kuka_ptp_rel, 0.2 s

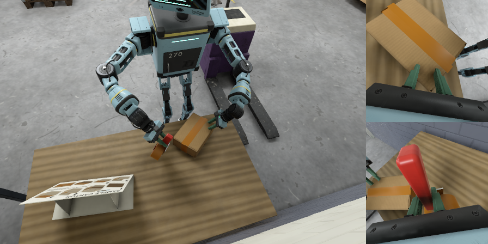R joints 100 48 -91 74 109 -45 -30, 657 -264 245, 47 52 -72, 73 -68 -1, 22. L joints 85 18 -81 56 108 -74 -80, 554 56 120, -20 -54 -82, -94 34 0, 35. Torso joints 486. Base. Camera 1065 -351 1115, -49 21 -84, 30 95 5

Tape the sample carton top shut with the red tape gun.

R: PTP_REL {A1 -1.50, A2 -1.69, A3 3.08, A4 -1.68, A5 1.83, A6 4.66, A7 1.75}
R: GRIP(0.2)
L: GRIP(35.9)
